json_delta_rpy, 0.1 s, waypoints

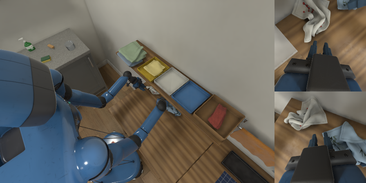R 683 -17 63, 57 42 -71, 59 -81 0, 25. L 630 189 65, 40 -45 -80, -76 -65 -1, 25. Base. Camera 205 -392 1138, 28 47 -84, 78 -62 -9

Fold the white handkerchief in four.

{"right": {"position": {"x": 19.3, "y": 6.5, "z": -1.1}}, "left": {"position": {"x": 9.0, "y": -7.6, "z": -1.7}, "rotation": {"roll": 0.0, "pitch": 0.0, "yaw": 1.2}}, "base": {"forward": 0.0, "left": -0.1, "turn_left": 0.0}}
